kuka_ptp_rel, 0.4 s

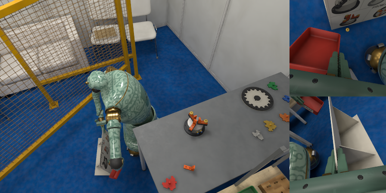R joints 75 13 -136 61 -129 -32 32, 405 3 281, -9 83 -55, 96 -7 -26, 3. L joints 33 76 -89 103 -16 -22 -96, 262 403 316, 19 -15 -97, -53 -85 3, 3. Torso joints 17. Base. Camera 0 1022 2093, -4 -62 -79, -99 12 -5

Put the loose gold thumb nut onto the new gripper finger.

R: PTP_REL {A1 2.77, A2 5.36, A3 -2.84, A4 1.88, A5 -2.29, A6 -5.24, A7 4.69}
R: GRIP(0.0)
L: PTP_REL {A1 -0.05, A2 -0.01, A3 0.03, A4 -0.01, A5 -0.09, A6 0.00, A7 0.07}
L: GRIP(0.4)
